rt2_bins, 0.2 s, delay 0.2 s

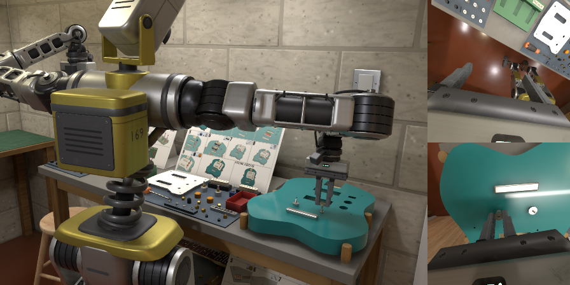R 309 -441 84, -11 1 -99, 9 100 0, 17. L 305 370 322, 0 0 -100, 0 -100 0, 110. Base. Camera -687 -487 503, 90 34 -26, 36 -93 1

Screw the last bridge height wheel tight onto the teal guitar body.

0 128 128 128 128 128 128 255 128 128 128 128 128 128 0 128 128 128
